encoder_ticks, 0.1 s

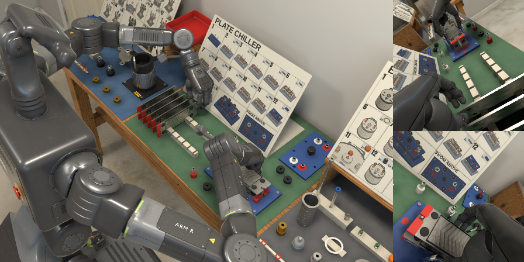R joints 66 58 -73 121 39 -73 62, 478 -221 66, 3 -3 -100, 100 5 2, 55, tips 16 12 124, 24 81 125, 6 81 125, -10 43 56, -22 42 51. L joints 81 29 -82 68 113 -69 -54, 534 89 61, -14 -1 -99, -5 100 0, 14, tips 15 -32 124, 24 -61 125, 7 -62 125, -10 -40 66, -22 -39 59. Torso joints 251. Base. Camera -105 -747 1103, 41 53 -75, 79 -61 0
2794,2704,1223,3424,2491,1216,2752,55,16,12,124,24,81,125,6,81,125,-10,43,56,-22,42,51,2965,2383,1111,2819,3336,1267,1431,14,15,-32,124,24,-61,125,7,-62,125,-10,-40,66,-22,-39,59,251,0,0,2048

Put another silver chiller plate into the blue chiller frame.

2776,2700,1217,3415,2470,1230,2757,40,16,22,123,23,75,125,6,76,124,-10,42,56,-21,41,52,2961,2383,1109,2821,3331,1272,1431,14,15,-32,124,24,-61,125,7,-62,125,-10,-40,66,-21,-39,59,251,0,0,2048
